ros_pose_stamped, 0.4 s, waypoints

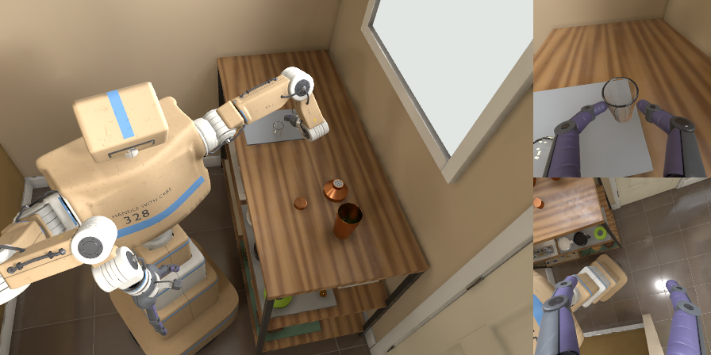R 385 -127 1216, 11 28 -95, 70 -71 -13, 126, tips 0 -74 146, 0 74 147. L -46 744 942, -65 48 -59, 60 80 0, 43, tips 0 30 146, 0 -29 146. Base. Camera 748 -218 2182, -41 42 -81, 65 76 7
right_pose: {position: {x: 0.3854, y: -0.1270, z: 1.2161}, orientation: {x: -0.917, y: -0.368, z: -0.105, w: 0.111}}
right_gripper: {position: 0.1261}
right_thumb: {thumb_x: 0.0000, thumb_y: -0.0744, thumb_z: 0.1461}
right_index: {index_x: 0.0000, index_y: 0.0736, index_z: 0.1467}
left_pose: {position: {x: -0.0462, y: 0.7444, z: 0.9416}, orientation: {x: -0.280, y: -0.846, z: -0.143, w: 0.430}}
left_gripper: {position: 0.0426}
left_thumb: {thumb_x: 0.0000, thumb_y: 0.0298, thumb_z: 0.1456}
left_index: {index_x: 0.0000, index_y: -0.0294, index_z: 0.1463}
base: {forward: 0.0000, left: 0.0000, turn_left: 0.000}

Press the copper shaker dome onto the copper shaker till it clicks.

right_pose: {position: {x: 0.3854, y: -0.1274, z: 1.2162}, orientation: {x: -0.917, y: -0.368, z: -0.106, w: 0.111}}
left_pose: {position: {x: -0.0463, y: 0.7444, z: 0.9419}, orientation: {x: -0.280, y: -0.846, z: -0.143, w: 0.430}}
left_gripper: {position: 0.0626}
left_thumb: {thumb_x: 0.0000, thumb_y: 0.0397, thumb_z: 0.1456}
left_index: {index_x: 0.0000, index_y: -0.0397, index_z: 0.1463}
base: {forward: 0.0001, left: 0.0000, turn_left: 0.000}
